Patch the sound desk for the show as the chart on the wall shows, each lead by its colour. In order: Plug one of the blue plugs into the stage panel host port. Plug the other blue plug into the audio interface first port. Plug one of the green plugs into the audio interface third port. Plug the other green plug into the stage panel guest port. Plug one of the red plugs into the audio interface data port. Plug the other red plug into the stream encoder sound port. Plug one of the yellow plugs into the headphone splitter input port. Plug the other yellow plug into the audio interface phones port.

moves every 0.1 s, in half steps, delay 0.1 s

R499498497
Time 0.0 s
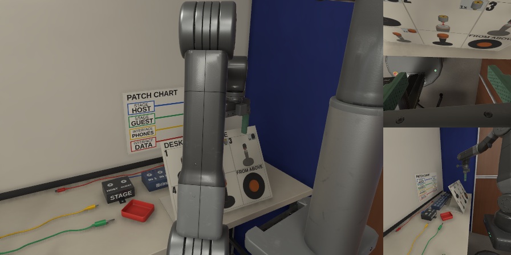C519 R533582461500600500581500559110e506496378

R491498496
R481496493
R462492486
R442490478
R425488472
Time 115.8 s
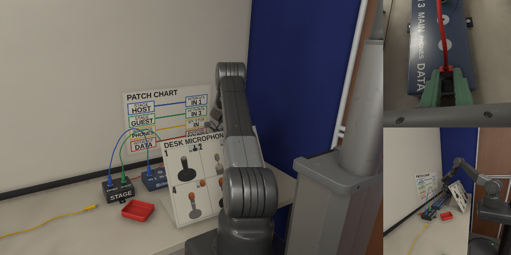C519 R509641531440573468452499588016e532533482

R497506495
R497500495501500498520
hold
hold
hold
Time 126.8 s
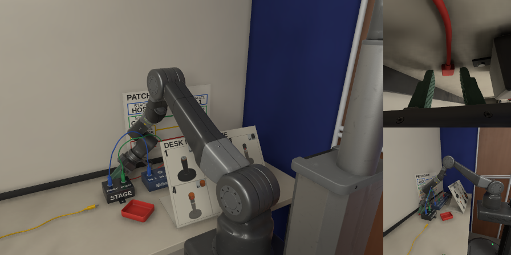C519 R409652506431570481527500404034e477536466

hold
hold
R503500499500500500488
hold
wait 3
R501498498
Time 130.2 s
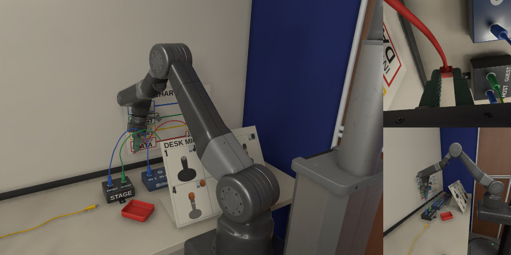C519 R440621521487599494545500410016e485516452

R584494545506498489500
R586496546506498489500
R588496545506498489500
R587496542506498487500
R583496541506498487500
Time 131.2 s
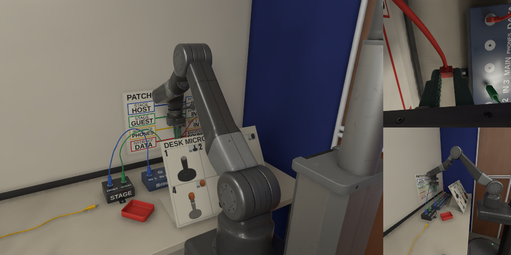C519 R486620545509599504548499412016e500517463

R586502539510500482500
R585502537511500479500
R583504536512500477500
R583504536513500479500
R583502536513500479500
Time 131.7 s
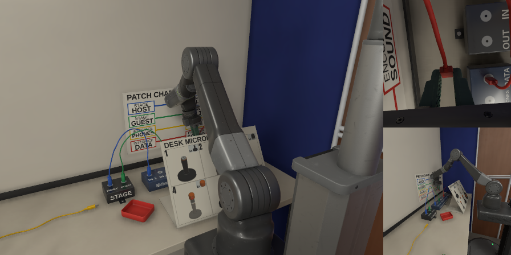C519 R509621556527595514548499412016e506520468

R585502537511500479500
R585502537511500479500
R575502536513500481500
R561502527510500482500
R542500518506500487500
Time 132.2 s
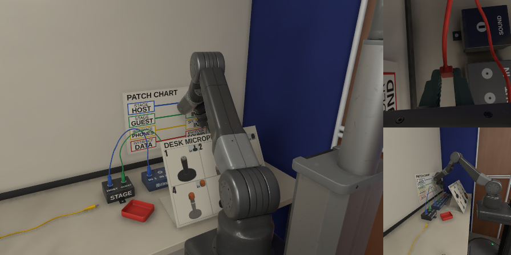C519 R530622566543587523548499412016e512525474

R528498511504500493500
R515498505503500497500
hold
hold
hold
hold
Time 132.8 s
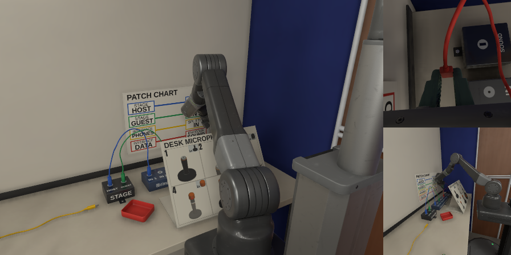C519 R534622568546585525548500412016e513526475

hold
R497498497
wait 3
R507500498501500496500
R515504499504500493500
R527510501508500490500
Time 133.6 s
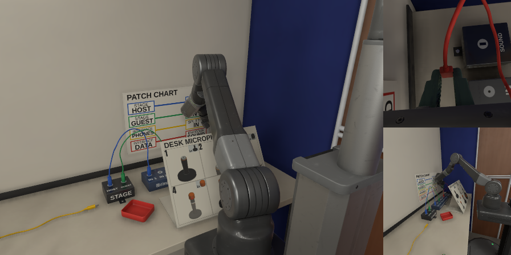C519 R534623568548584526548499412016e513526475

R539514503509500486500
R548518501510500484500
R552520496511500485500
R544520487511500487500
R537518479508498490500
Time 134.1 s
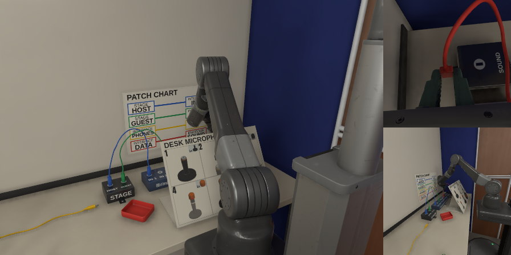C519 R546628569558575532548501412016e517528477

R532514473
R529512470501500498500
R525512470
R518512470
R513512473
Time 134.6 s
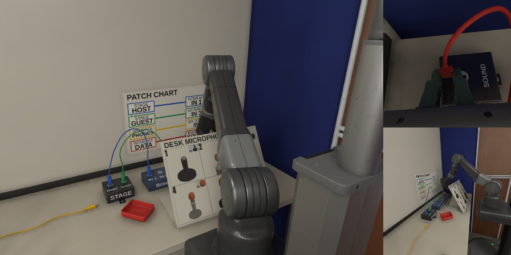C519 R554632562560572534548501412016e521526477

R510510478
R508508484
R504504489
hold
hold
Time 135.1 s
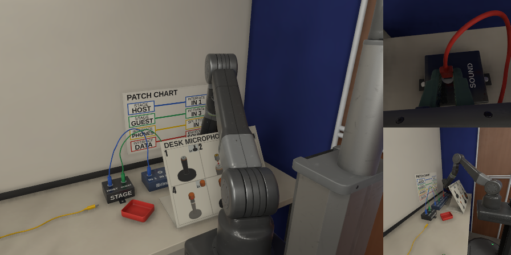C519 R556635558560572534548501412016e523525476

hold
R500502500
R501506503
R502508501
R501506498
R499506497
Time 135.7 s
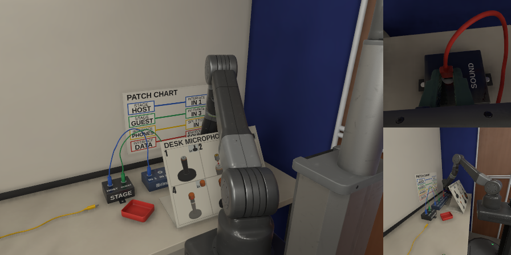C519 R556637559560572534548501412016e523527477

R499504497
R499504497
R499504497
hold
R499504497
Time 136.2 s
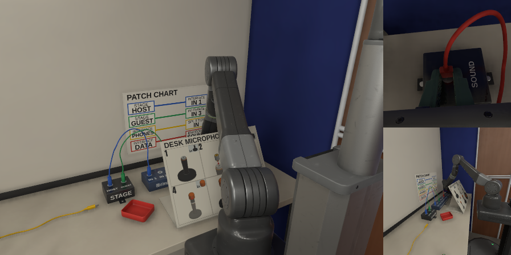C519 R556638559560572534548501412016e523528478

R499504497
R499504497
R499502497500500500500
hold
hold
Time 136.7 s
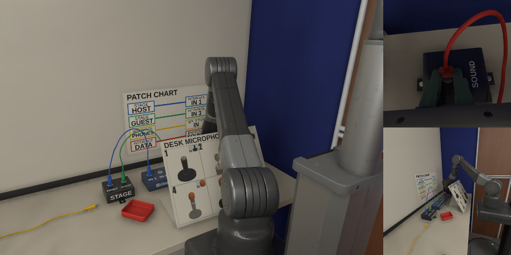C519 R556639559561571534548501412016e523528479

R499504497
R501508498
R501510498
R501510498
R501512498
R501514498
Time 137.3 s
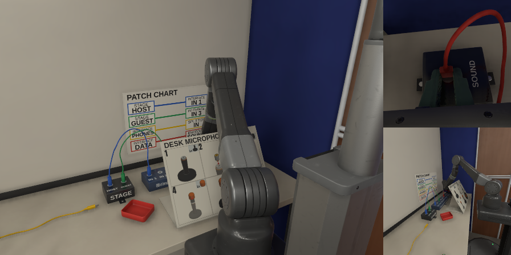C519 R556639559561571535548501412016e523529479

R501516498
R501514498
R501514498
R501516498
hold
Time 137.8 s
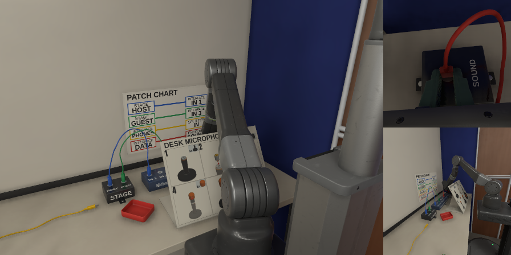C519 R556640559562571535548501412016e523530480

R501518498
hold
hold
R501510498
R501506498
R501500498
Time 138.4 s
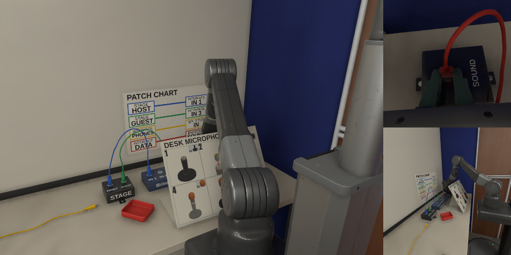C519 R556640559561571535548501412016e523530479

R501496498
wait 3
R499494497
R501494498
hold
hold
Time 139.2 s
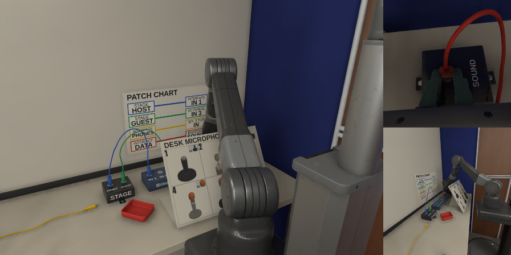C519 R556640559560572534548501412016e523529479

R501500498
R501504498
R501502498
R501500498500500500520
hold
hold
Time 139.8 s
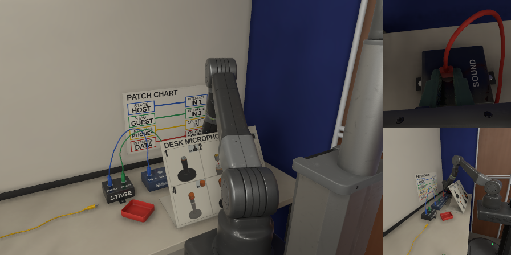C519 R556640559560572534548501412016e523529479

hold
hold
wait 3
R499496497
R496492494
R490486492
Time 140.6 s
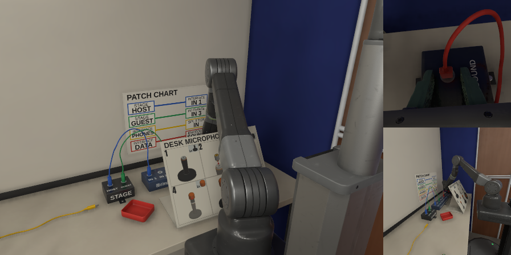C519 R557640559560572534548501412036e523529479

R485476489
R479468487
R477458488499500502500
R475450494496500507500
R473444497492500512500
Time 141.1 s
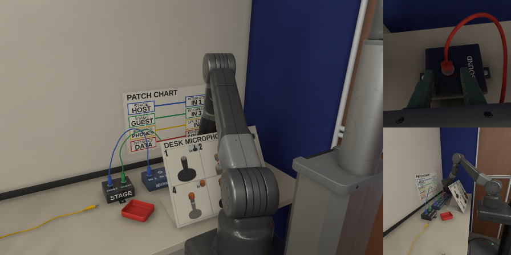C519 R552632557560573534548501413036e520522473

R473440504490500516500
R472434508489502520500
R471432511486500523500
R473438512486500523500
R478448509489500520500
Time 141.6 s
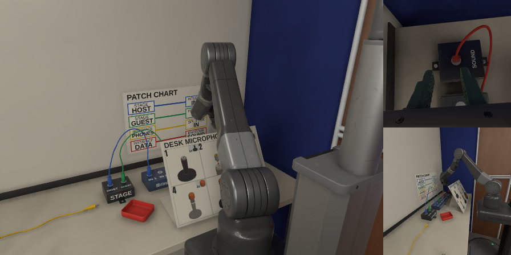C519 R544616559546585526548500413036e519515467

R484462505491500514500
R491474503495500509500
R496486501
R498494499499500502500
hold
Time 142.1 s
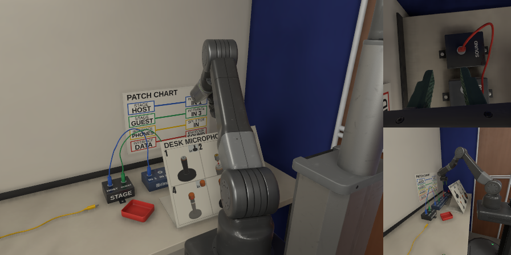C519 R541608560537590521548500413036e520514466

hold
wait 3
R501500496
hold
hold
hold
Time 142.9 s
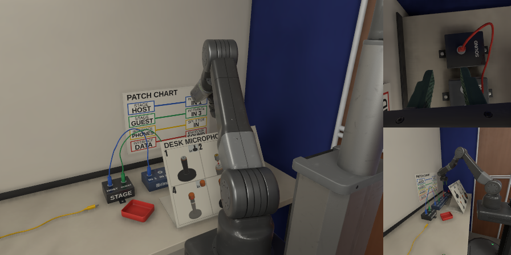C519 R541609560537591520548500412036e520514466

R496492494499496497500
R491484490497492495500
R482470484496486494500
R477462480492480491503
R471454473489474490500
R466448470487470487500
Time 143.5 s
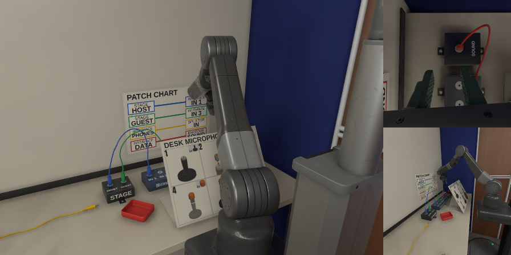C519 R537602557540589521559493420038e518509461

R467444468489468488495
R468444468487468487494
R466446470487468487500
R462450470487468487500
R457458464487470489500
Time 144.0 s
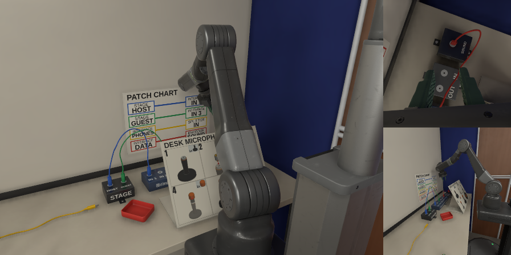C519 R528588549543587524578477443033e515502450

R451466463485470489500
R446474461485470489500
R443482457485470489500
R441484455485470489500
R439484454484470490500
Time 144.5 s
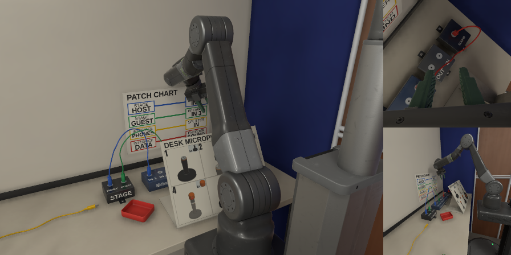C519 R514581538546585525588461471033e510497441

R439486456484470490500
R438486458483470488500
R439486456483468488500
R439484454484470490500
R441482455484470490500
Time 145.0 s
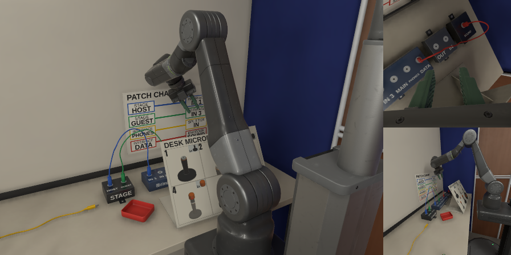C519 R497577527547584525587450504033e504495433

R438484458484470490500
R439486456482470490500
R439486454483470488500
R439488454485470489500
R438492452483470488500
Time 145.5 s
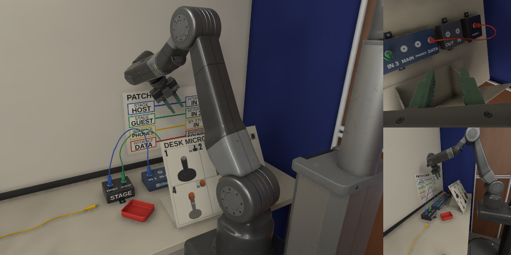C519 R480573514549583526575444536033e499494427

R435496449483472488500
R431500447483472488500
R431502447482472485500
R431500447482472485500
R431500447484472486500
